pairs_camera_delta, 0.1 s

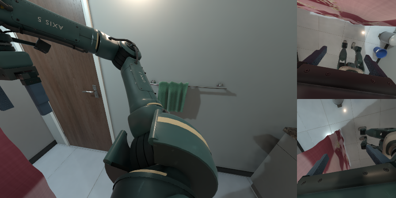R -300 19 242, 0 90 43, 99 7 -15, 110. L -380 217 -97, 0 90 43, 17 -43 89, 110. Base. Head -80 26. Camera 1415, 0 -90 -44

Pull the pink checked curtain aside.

R: position x=+0 y=+0 z=+0 | L: position x=+0 y=+0 z=+0 rotation rx=+0.1 ry=+0.1 rz=+0.0 | base forward=+0 left=-6 turn_left=+0.0
